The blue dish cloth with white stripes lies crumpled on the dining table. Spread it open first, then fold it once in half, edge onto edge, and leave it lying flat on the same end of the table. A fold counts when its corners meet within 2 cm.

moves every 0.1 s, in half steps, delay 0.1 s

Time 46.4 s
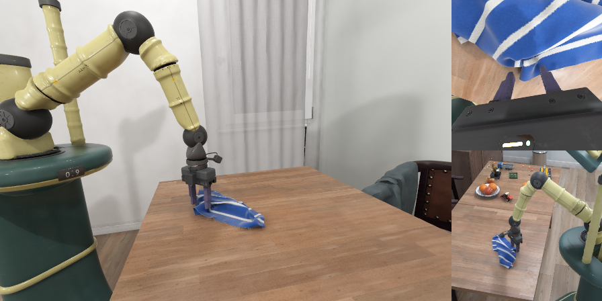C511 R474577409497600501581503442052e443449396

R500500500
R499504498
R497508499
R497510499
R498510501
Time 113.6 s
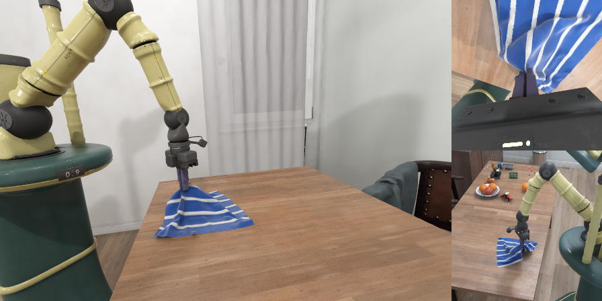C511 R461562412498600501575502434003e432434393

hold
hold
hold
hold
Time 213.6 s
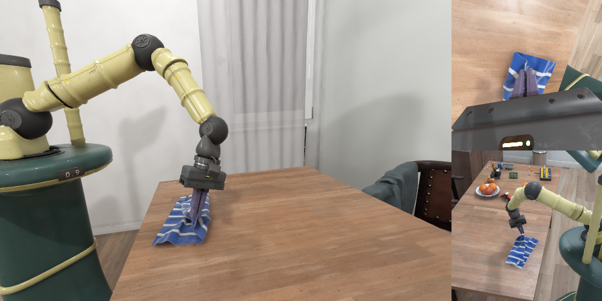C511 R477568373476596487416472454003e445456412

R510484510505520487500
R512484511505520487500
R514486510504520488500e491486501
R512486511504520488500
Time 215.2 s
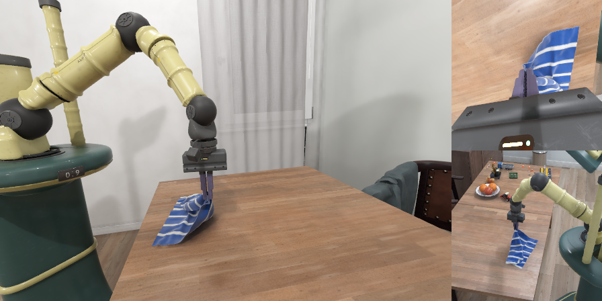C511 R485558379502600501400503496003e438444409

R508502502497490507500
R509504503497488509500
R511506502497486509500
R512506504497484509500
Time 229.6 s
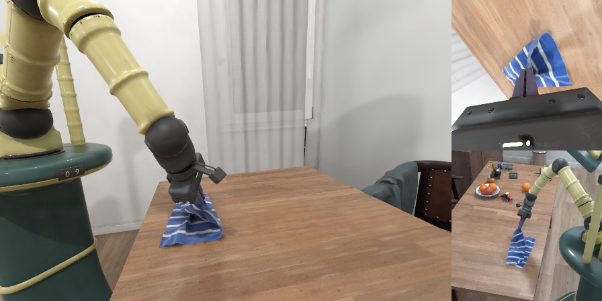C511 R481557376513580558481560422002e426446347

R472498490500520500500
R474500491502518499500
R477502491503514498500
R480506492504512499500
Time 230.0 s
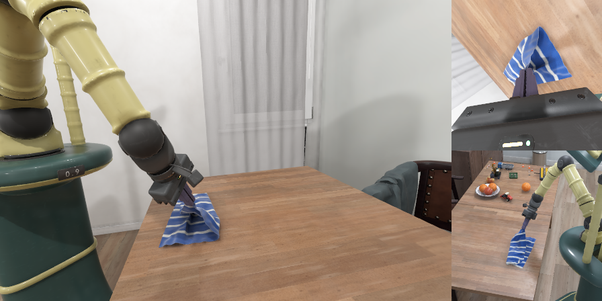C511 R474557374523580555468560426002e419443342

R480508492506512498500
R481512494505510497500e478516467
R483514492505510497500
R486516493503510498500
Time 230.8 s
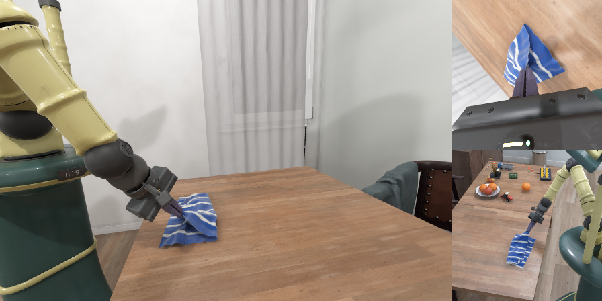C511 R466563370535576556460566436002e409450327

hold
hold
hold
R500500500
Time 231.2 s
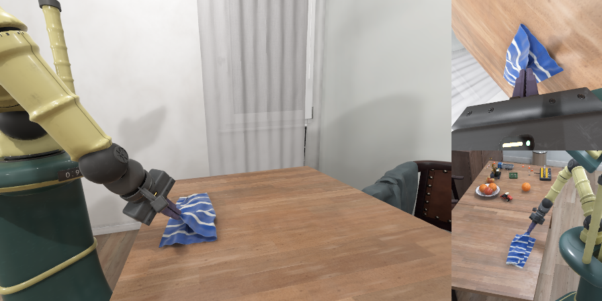C511 R465564370536575556459566437002e408452325

hold
R496504498502502499500
R492508496
R489510495503504498500
R489512495503506498500
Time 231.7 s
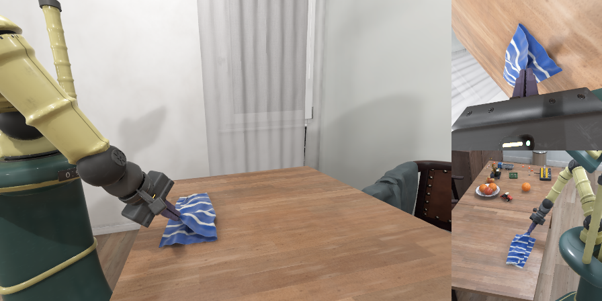C511 R464565370537574556459567438002e406454323

R487514495503506498500
R487516495503506498500
R487518495
R487518495503506498500
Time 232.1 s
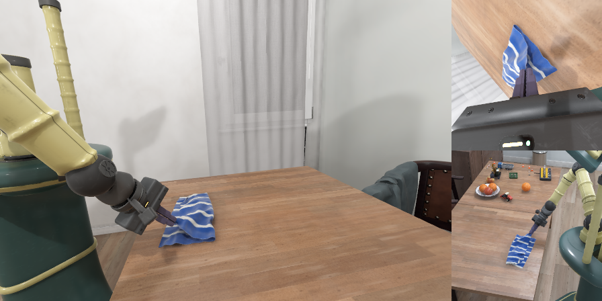C511 R462568369540572556457569442002e401460316

R488516496503506498500
R487516495503506498500
R487518495503506498500
R488518493503506498500
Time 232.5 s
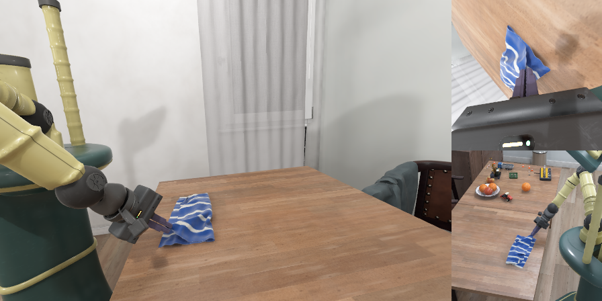C511 R459572367544571556456571445002e394468309

R489516495501504497500
R491516497501504497500
R491516497503504498500
R489516495503504498500
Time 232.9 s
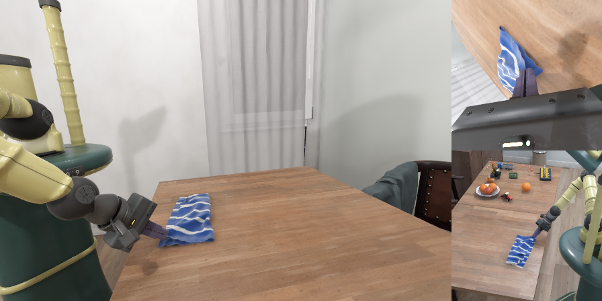C511 R457575367547569555456572447002e387477304

R491514497502504499500
R493512497
R496508498500502500500
hold
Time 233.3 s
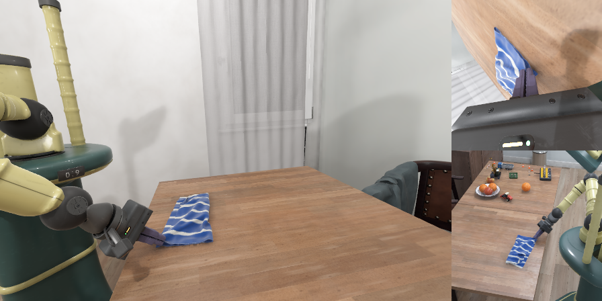C511 R455579366549568555455574449002e382484302

hold
hold
R497498502
R494498502
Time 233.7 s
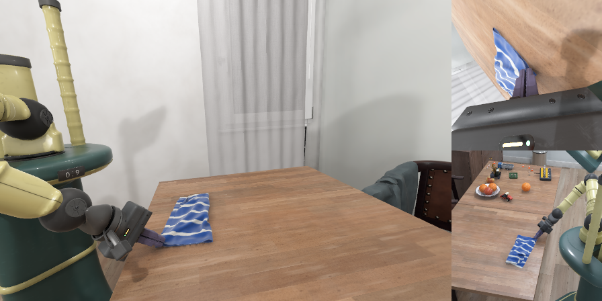C511 R454579365550568555455574450002e382485301

R492500503
R494502502
R497500502
hold
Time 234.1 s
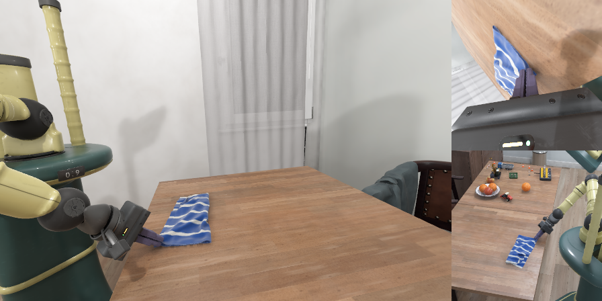C511 R453579366550568555455574450002e380485301

hold
hold
R501498502500500500514
R504494502500500500520
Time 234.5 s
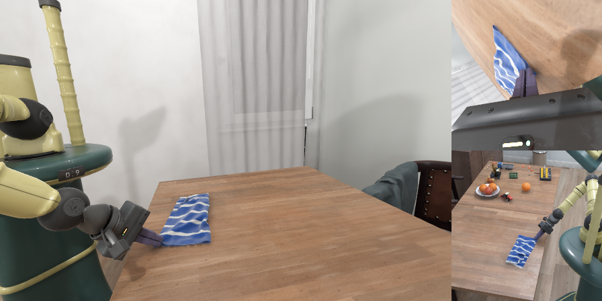C511 R453579366550568555455574450005e380485301

R505494504
R505496504500500500503
R500492500
R494490495
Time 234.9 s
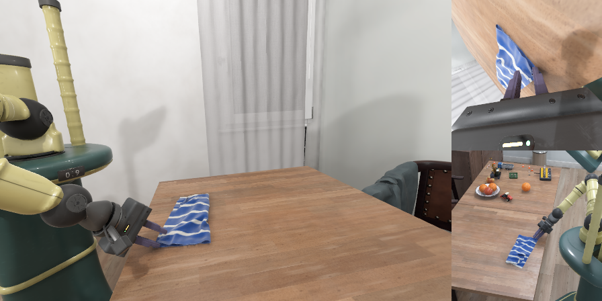C511 R454578367550567555455574450024e381485301

R488488489
R485486486
R485480481
R485478481
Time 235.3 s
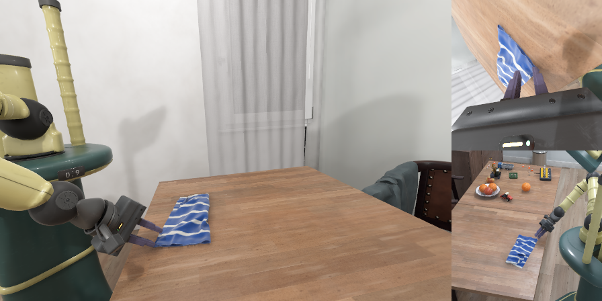C511 R451575364550567555455574450024e379480301

R489486488
hold
hold
hold
R502488506495504506503
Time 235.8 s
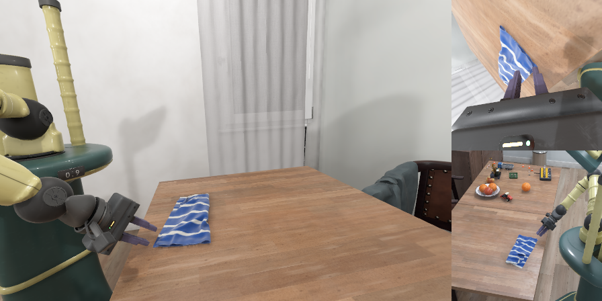C511 R449572362550567555455574450024e378474303

R504478509489506512507
R505472511486508515500
R507468510486510515505
R505468514484510516500e525452526
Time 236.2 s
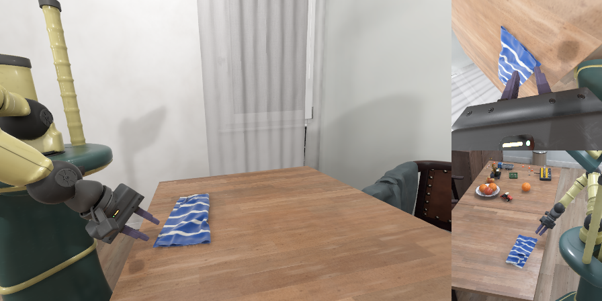C511 R450569364547573550449568448031e381468305

R505472518482510517504
R507474522482512517500
R509476523485516517500
R509480528491522516500
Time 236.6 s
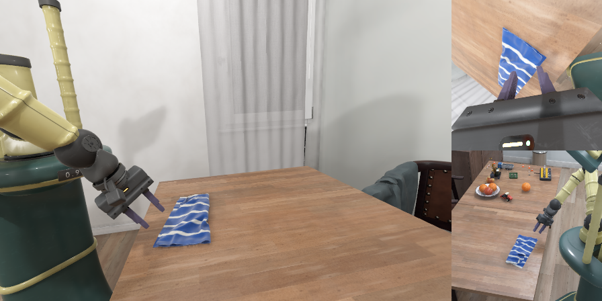C511 R452563367541584537437555445040e388457312

R511482534495526513503
R513484540495528513500
R514484546496528515500
R513484551496530515500
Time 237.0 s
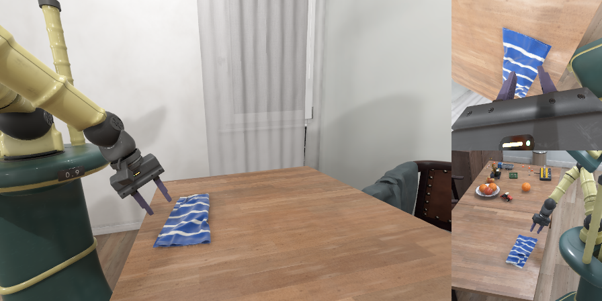C511 R455558374535591523421542456043e397454318

R513484554494530516503
R512486557494530516500
R512486560496530515500e561490558
R509488559496530515500
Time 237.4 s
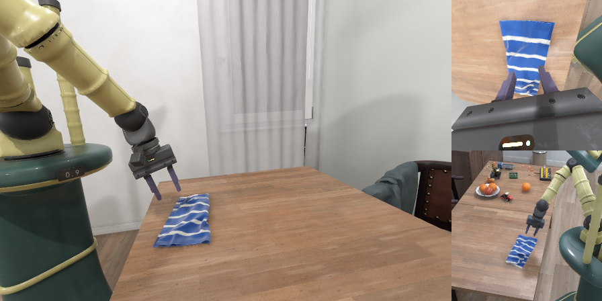C511 R458555386528595512408530474046e411450329

R508492558494530516503
R507494556494530516500
R504494555496530515500
R502496552496532512500
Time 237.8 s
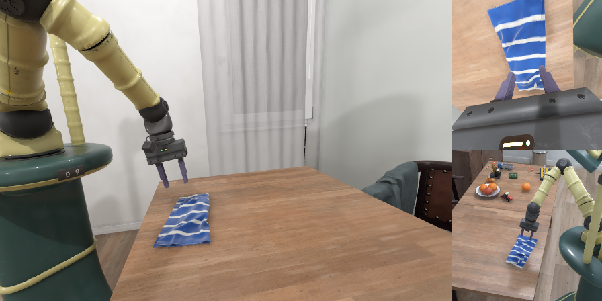C511 R460553399518598504402518496049e424449342

R501500548497532509500
R502504545500532507500e529514536
R502506542502532506500
R501510538502532503500
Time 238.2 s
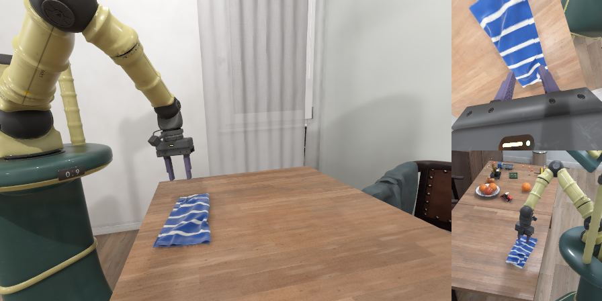C511 R461553409510599499402510520049e432450352

R501512538501530502500
R499516537502530503500
R499518534502528503500
R497518531502526503500
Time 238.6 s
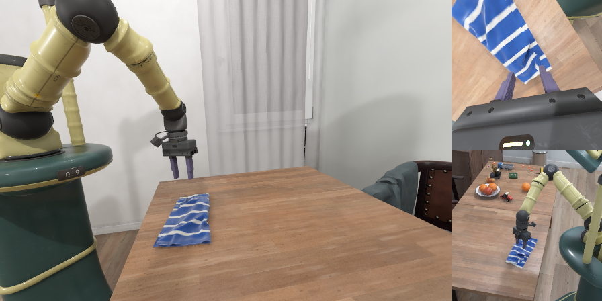C511 R461556417507600498410507542049e437453360

R496518529502526503500
R496520527501526502500
R498520526501524502500
R496520522501520502500
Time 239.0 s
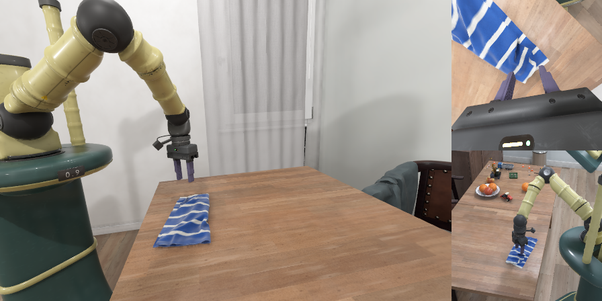C511 R460560423504600498418505558049e442456366

R495518518501518502500
R496510512501512502500
hold
hold
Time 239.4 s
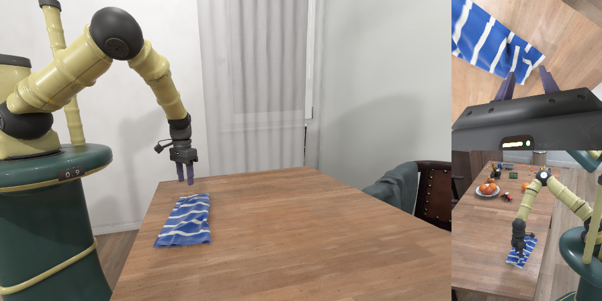C511 R459564428503600498428503570049e444458370

hold
R493510507500500500487
R485520513500500500469
R480528516
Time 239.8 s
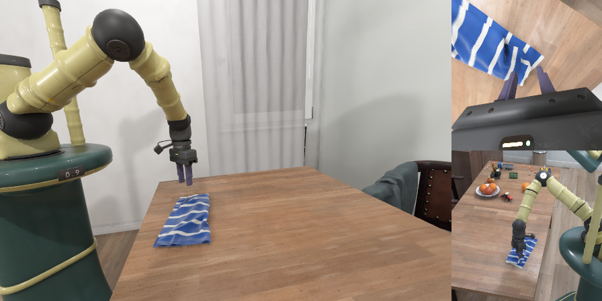C511 R458566429502600498429503570029e445459370

R481534518500500500490
R482536517
R484538516500500500493
R487534513
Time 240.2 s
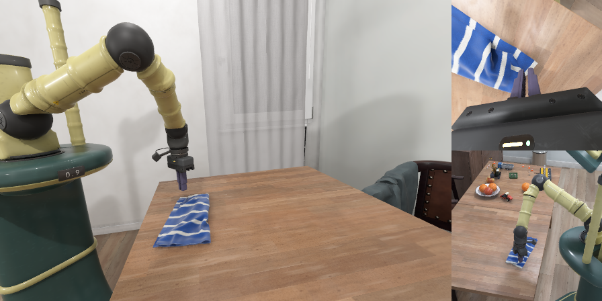C511 R454573433502600498429503570000e448464375

R490530510e511528509
R495516506
hold
hold
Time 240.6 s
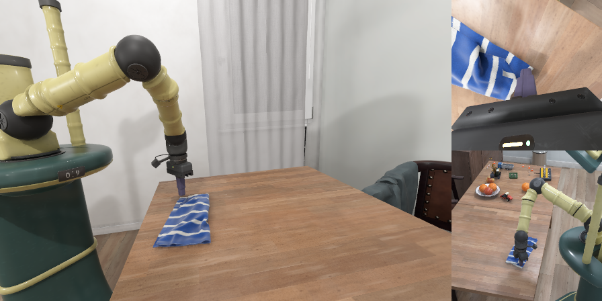C511 R453579434502600498429503570000e450469378

hold
R502502499
R500508500
R499510498
R500510500
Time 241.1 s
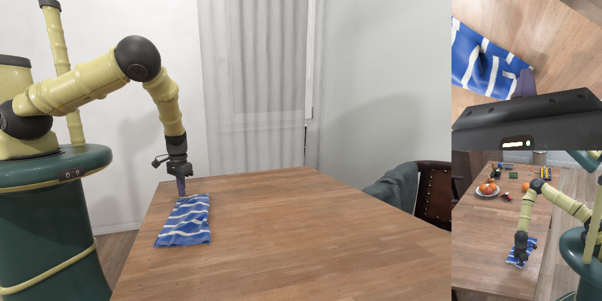C511 R453579434502600498429503570000e450469378

R500512500
R500512500
R500510500
R500510500
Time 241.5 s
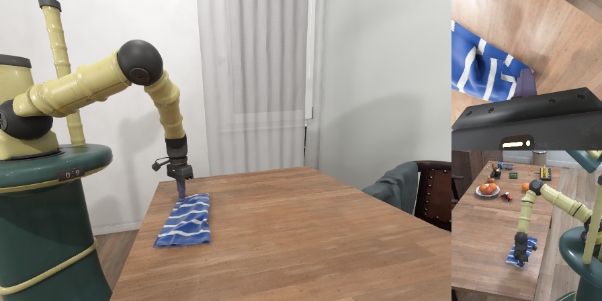C511 R453582434502600498429503570000e451471378

R500500500
hold
hold
hold
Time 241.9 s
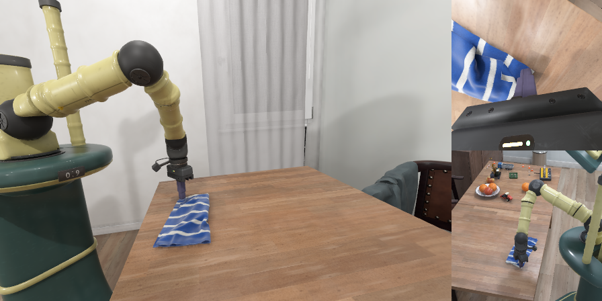C511 R453582434502600498429503570000e451471379

hold
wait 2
R496500501
R491500501
R489502502
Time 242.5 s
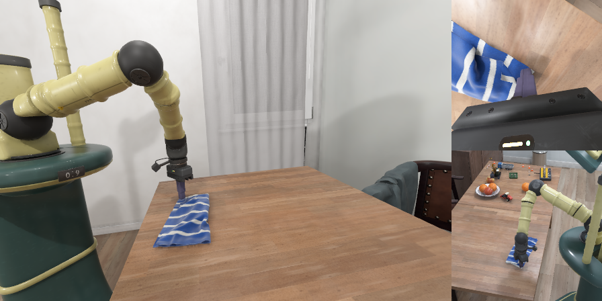C511 R452582434503600498429503570000e451471379

R488502501
R487502502
R487502502
R486502500
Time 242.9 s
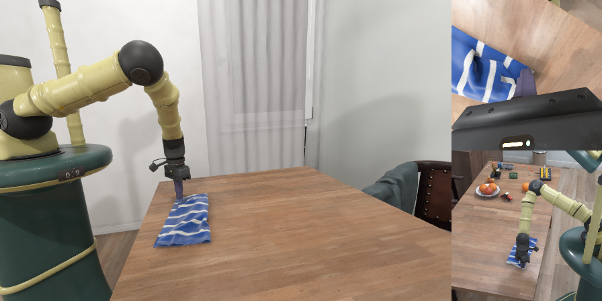C511 R450582435503600498429503570000e451471379

R486502500
R484502501
R484502501
R487502502
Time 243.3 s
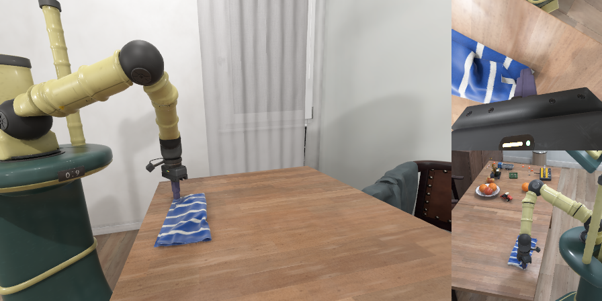C511 R447582435503600498429503570000e451471380

R488502501
R488502501
R490502500
R493502500
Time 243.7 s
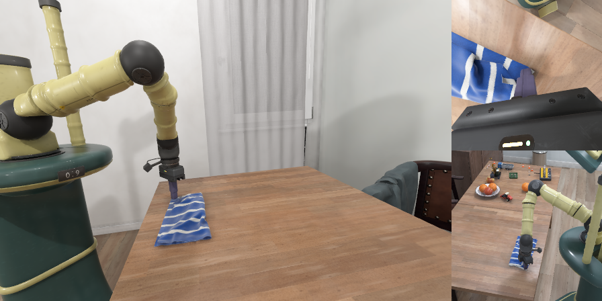C511 R444582435503600498429503570000e451471381

R497502499
hold
hold
R499488498500498500500
R499476498500496500514
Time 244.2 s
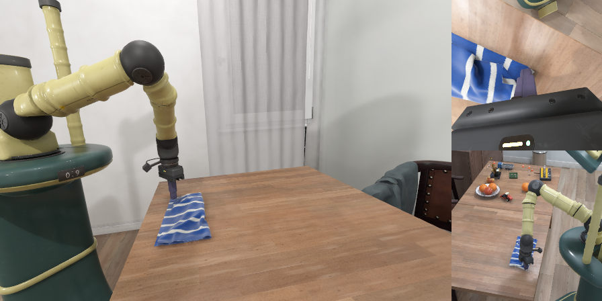C511 R444582435503600498428503570000e451471381

R503474501500490500509
R505478504500482500514
R510484508500476500500
R514486510500472500522
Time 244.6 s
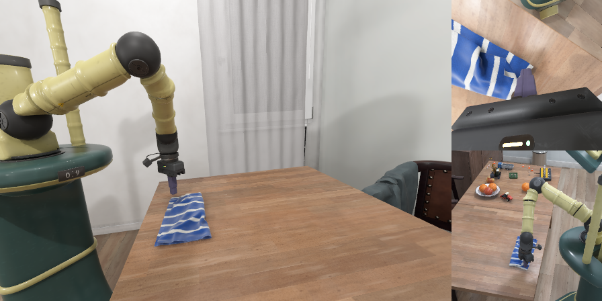C511 R445577436503600499422503562000e450466380

R518488512500470500500
R520490511500470500511
R518492509500470500500
R517494508500468500508
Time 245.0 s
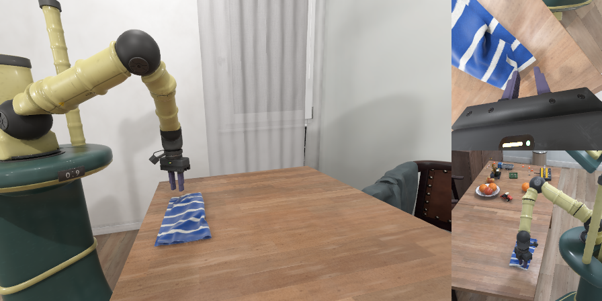C511 R448575438503600499411503546029e449465381

R513496505500468500500
R514496503500470500508
R514496503500470500500
R514496503500470500508e503510491
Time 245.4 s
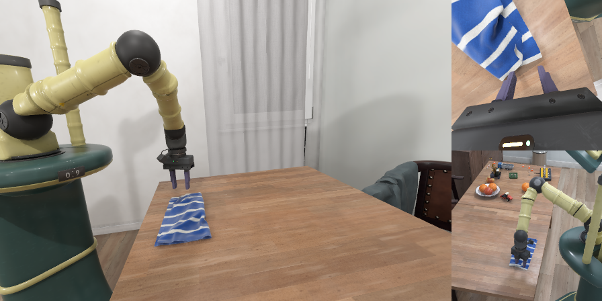C511 R453574439503600500402503521045e449465381

R514498503500472500500
R513498501500472500506
R510498500500474500500
R510498500500476500505
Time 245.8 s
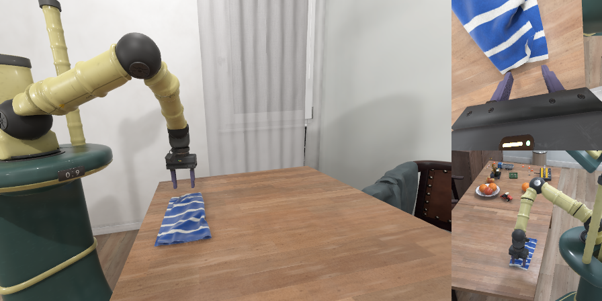C511 R456573440503600501400503499059e450467380

R509500499500478500500
R509500499500482500500
R504500499500490500500
hold
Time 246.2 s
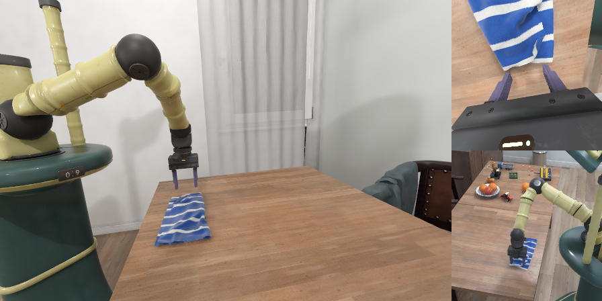C511 R458573440502600501401503484064e450468379

hold
R505508497501508497500
R509518492501516497504
R509522492501518497500
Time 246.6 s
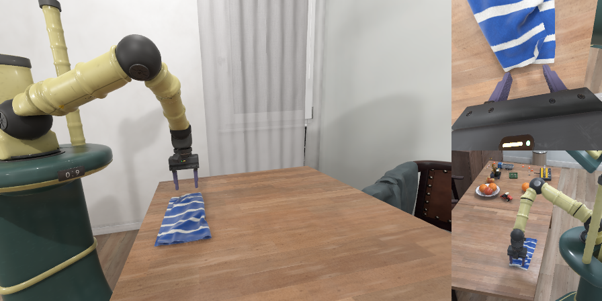C511 R459574439504600501401504487067e450468379

R509522492501516497497
R507512496501510497500
hold
R500500500
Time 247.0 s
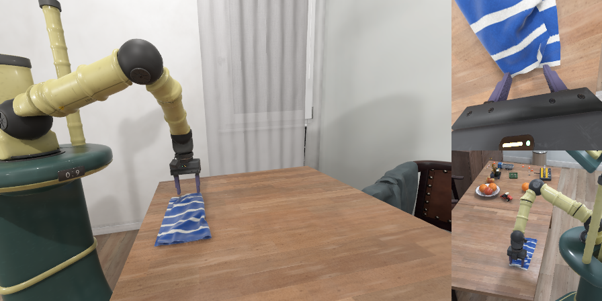C511 R460578438505600501400505497065e451471379

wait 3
R500502500
R500506500
R498510501
R498510501
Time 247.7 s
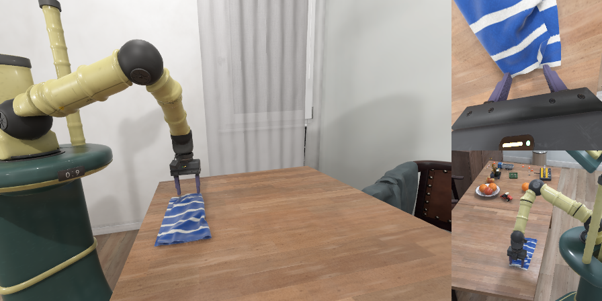C511 R460579438505600501400505497065e451471379

R500510500
R500510500
R500510500
R500510500
